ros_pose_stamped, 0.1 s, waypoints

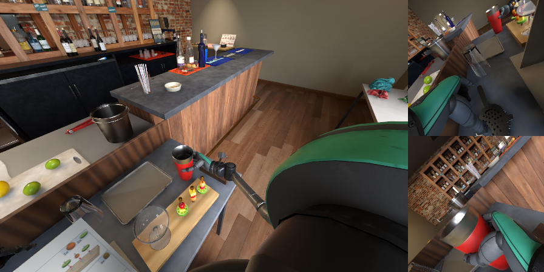R 496 -236 106, 37 92 -13, 93 -38 0, 75, tips 15 6 125, 21 97 125, 4 94 126, -12 93 122, -28 93 108. L 465 357 79, -4 -14 -99, -60 80 -9, 72, tips 15 12 123, 15 -105 124, 6 -44 75, -10 -40 70, -22 -39 62. Base. Head -36 39. Camera 70 -50 647, 63 -45 -64, -59 -81 0
right_pose: {position: {x: 0.4962, y: -0.2357, z: 0.1059}, orientation: {x: -0.623, y: -0.420, z: -0.548, w: 0.368}}
right_gripper: {position: 0.0747}
right_thumb: {thumb_x: 0.0152, thumb_y: 0.0059, thumb_z: 0.1245}
right_index: {index_x: 0.0208, index_y: 0.0975, index_z: 0.1253}
right_middle: {middle_x: 0.0041, middle_y: 0.0937, middle_z: 0.1259}
right_ring: {ring_x: -0.0118, ring_y: 0.0934, ring_z: 0.1222}
right_little: {little_x: -0.0280, little_y: 0.0925, little_z: 0.1080}
left_pose: {position: {x: 0.4651, y: 0.3568, z: 0.0789}, orientation: {x: 0.313, y: -0.947, z: 0.062, w: 0.039}}
left_gripper: {position: 0.0715}
left_thumb: {thumb_x: 0.0150, thumb_y: 0.0120, thumb_z: 0.1231}
left_index: {index_x: 0.0155, index_y: -0.1054, index_z: 0.1238}
left_middle: {middle_x: 0.0063, middle_y: -0.0437, middle_z: 0.0751}
left_ring: {ring_x: -0.0099, ring_y: -0.0397, ring_z: 0.0699}
left_little: {little_x: -0.0217, little_y: -0.0385, little_z: 0.0619}
base: {forward: 0.0000, left: 0.0000, turn_left: 0.000}
head: {pan: -0.627, tilt: 0.688}

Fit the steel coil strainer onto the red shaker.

right_pose: {position: {x: 0.4953, y: -0.2353, z: 0.1065}, orientation: {x: -0.624, y: -0.420, z: -0.548, w: 0.367}}
right_gripper: {position: 0.0605}
right_thumb: {thumb_x: 0.0177, thumb_y: 0.0418, thumb_z: 0.1185}
right_index: {index_x: 0.0213, index_y: 0.0857, index_z: 0.1265}
right_middle: {middle_x: 0.0039, middle_y: 0.0799, middle_z: 0.1247}
right_ring: {ring_x: -0.0117, ring_y: 0.0873, ring_z: 0.1227}
right_little: {little_x: -0.0277, little_y: 0.0922, little_z: 0.1085}
left_pose: {position: {x: 0.4651, y: 0.3568, z: 0.0782}, orientation: {x: 0.308, y: -0.949, z: 0.061, w: 0.038}}
left_gripper: {position: 0.0695}
left_thumb: {thumb_x: 0.0151, thumb_y: 0.0080, thumb_z: 0.1236}
left_index: {index_x: 0.0154, index_y: -0.1034, index_z: 0.1244}
left_middle: {middle_x: 0.0063, middle_y: -0.0436, middle_z: 0.0749}
left_ring: {ring_x: -0.0099, ring_y: -0.0403, ring_z: 0.0679}
left_little: {little_x: -0.0215, little_y: -0.0386, little_z: 0.0615}
base: {forward: 0.0000, left: 0.0002, turn_left: -0.001}
head: {pan: -0.624, tilt: 0.688}
